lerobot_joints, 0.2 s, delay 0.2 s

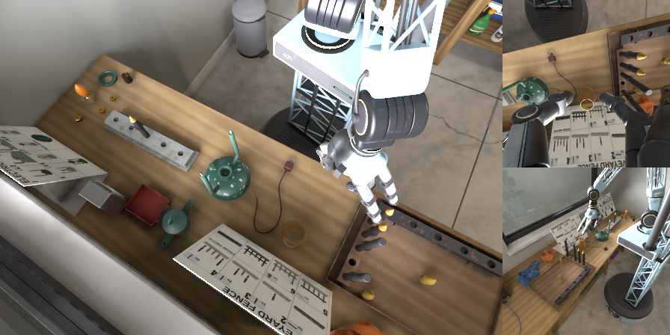R joints -17 10 26 132 -7 39 -38, 393 293 325, 1 -1 -100, 5 100 -1, 46, tips 0 -36 176, 30 124 157, 0 34 178, -30 124 157. Torso joints 605. Base. Camera 681 312 974, -22 -28 -93, -68 73 -6
{"j1.pos": -17.5, "j2.pos": 9.6, "j3.pos": 26.0, "j4.pos": 132.1, "j5.pos": -7.4, "j6.pos": 39.5, "j7.pos": -38.1, "grip.pos": 31, "thumb_x.pos": 0.0, "thumb_y.pos": -36.0, "thumb_z.pos": 175.6, "index_x.pos": 30.3, "index_y.pos": 124.4, "index_z.pos": 156.8, "middle_x.pos": 0.0, "middle_y.pos": 33.7, "middle_z.pos": 178.2, "ring_x.pos": -30.3, "ring_y.pos": 124.3, "ring_z.pos": 157.1, "t1.pos": 605.0, "forward.pos": 0.0, "left.pos": 0.0, "turn_left.pos": 0.0}

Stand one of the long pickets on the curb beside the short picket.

{"j1.pos": -26.3, "j2.pos": 15.6, "j3.pos": 28.9, "j4.pos": 128.1, "j5.pos": -11.8, "j6.pos": 38.5, "j7.pos": -30.2, "grip.pos": 30, "thumb_x.pos": 0.0, "thumb_y.pos": -35.7, "thumb_z.pos": 175.6, "index_x.pos": 30.3, "index_y.pos": 124.0, "index_z.pos": 157.2, "middle_x.pos": 0.0, "middle_y.pos": 34.0, "middle_z.pos": 178.1, "ring_x.pos": -30.3, "ring_y.pos": 123.7, "ring_z.pos": 157.8, "t1.pos": 605.0, "forward.pos": 0.0, "left.pos": 0.0, "turn_left.pos": 0.0}
